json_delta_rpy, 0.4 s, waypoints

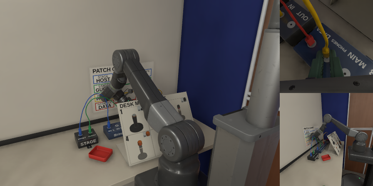R 611 -119 81, -47 -52 -71, -74 67 0, 11. Base. Camera -358 388 631, 83 -45 -34, -48 -88 1

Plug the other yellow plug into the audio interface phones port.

{"arm": {"position": {"x": 0.0, "y": 0.0, "z": -6.0}, "rotation": {"roll": 0.6, "pitch": -0.2, "yaw": 0.0}, "grip": 0.00}, "base": {"forward": 0.1, "left": 0.2, "turn_left": 0.0}}
